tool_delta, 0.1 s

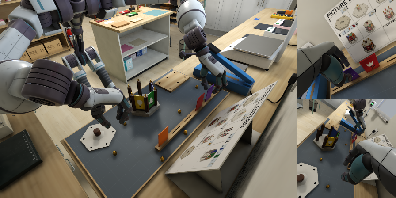R -149 414 370, 0 100 0, 82 0 58, 26, tips 21 34 154, 30 81 155, 6 81 154. L 276 504 633, 6 100 -6, -71 8 70, 27, tips 22 -34 153, 30 -81 154, 6 -81 154. Base. Camera 610, -4 66 75, 100 7 0

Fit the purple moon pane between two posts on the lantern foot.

R500500500500500500499t500500500i500500500m500500500 L498501500500500500494t499497500i500503500m500504500 B500500500
